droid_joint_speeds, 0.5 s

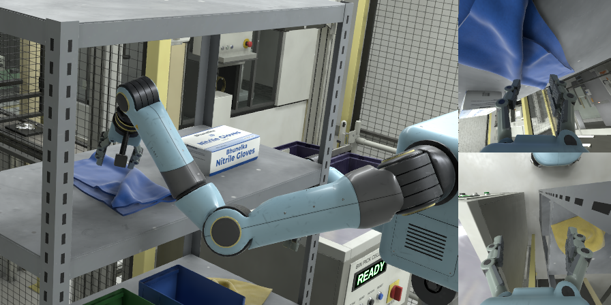R joints 27 0 81 0 -108 0, 516 -241 1100, 0 0 -100, 0 100 0, 104. L joints 56 31 81 47 -105 -45, 635 391 1444, 53 -30 -79, 70 68 22, 54. Torso joints 747. Camera -530 1491 2004, 58 -75 -31, -77 -64 10

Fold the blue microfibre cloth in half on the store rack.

[0.00, 0.00, 0.00, 0.00, 0.00, 0.00, 0.00, 0.21, -0.27, -0.41, -0.65, 0.30, 0.38, 0.51, 0.000]
